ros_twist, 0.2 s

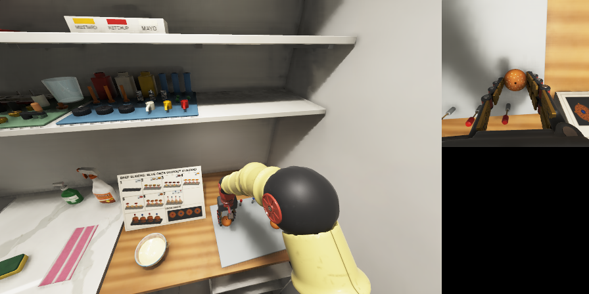R 496 142 29, 0 0 -100, -16 99 0, 55. Base. Camera 64 190 807, 82 -3 -57, -4 -100 0

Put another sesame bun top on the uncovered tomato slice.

twist: {linear: {x: 0.000, y: 0.000, z: 0.000}, angular: {x: 0.00, y: 0.00, z: 0.00}}
gripper: {position: 0.052}
cmd_vel: {linear: {x: 0.000, y: 0.000}, angular: {z: 0.00}}
